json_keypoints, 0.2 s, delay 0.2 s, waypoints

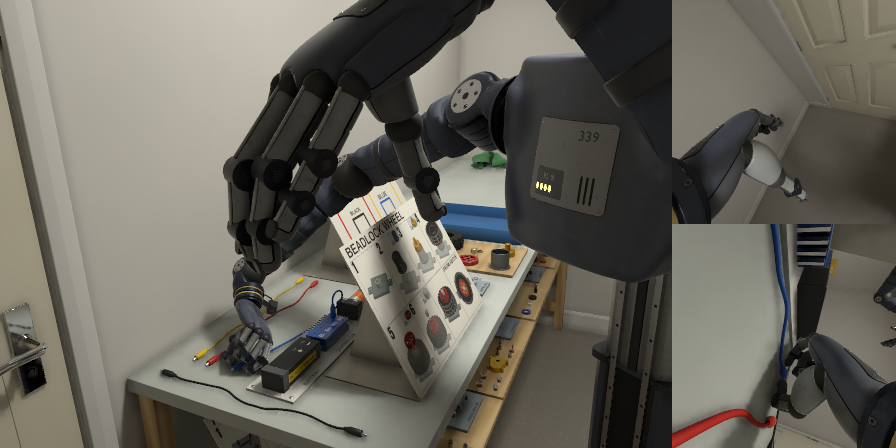R 487 -440 3, 73 31 -61, -39 92 0, 12, tips 17 28 106, 17 66 108, 7 44 74, -10 40 66, -21 39 59. L 575 236 503, 0 0 -100, -100 0 0, 96, tips 15 12 123, 21 -106 124, 4 -106 125, -13 -107 122, -28 -104 102. Camera 718 513 600, -42 -86 -31, -89 45 -4
{"right": {"points": [399.4, -477.4, 75.6, 493.2, -454.5, 2.6, 480.6, -425.1, 2.6], "thumb": [17.1, 27.9, 105.9], "index": [17.3, 66.5, 107.7], "middle": [6.6, 43.6, 73.8], "ring": [-9.8, 40.4, 65.9], "little": [-21.4, 39.1, 59.4]}, "left": {"points": [575.1, 236.0, 622.6, 516.9, 236.0, 502.6, 632.9, 236.1, 502.5], "thumb": [15.1, 12.0, 123.1], "index": [21.1, -105.7, 124.2], "middle": [4.0, -106.2, 125.3], "ring": [-12.5, -106.9, 121.5], "little": [-28.1, -104.4, 102.2]}}

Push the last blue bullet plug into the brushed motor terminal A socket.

{"right": {"points": [399.1, -476.1, 75.0, 491.6, -450.8, 1.8, 482.1, -428.1, 1.8], "thumb": [18.0, 32.9, 105.9], "index": [18.3, 61.5, 107.7], "middle": [6.6, 43.6, 73.9], "little": [-21.2, 39.1, 58.9]}, "left": {"points": [575.5, 235.7, 622.4, 517.3, 235.7, 502.5, 633.3, 235.7, 502.4]}}
